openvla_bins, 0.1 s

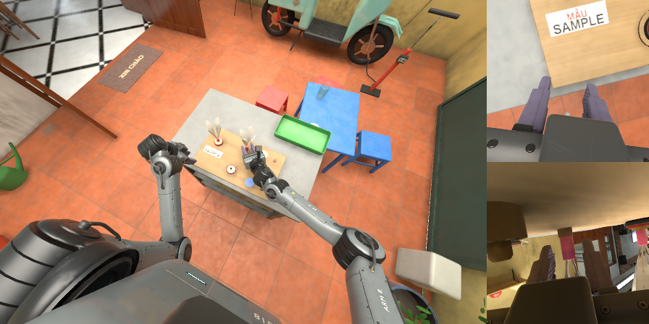R 21 -70 805, -28 -63 73, -95 29 -11, 36. L -242 -20 734, 27 14 95, 64 72 -28, 42. Camera 769, 0 -36 -93

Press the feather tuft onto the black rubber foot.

128 126 130 128 128 128 98 128 128 128 128 128 128 114
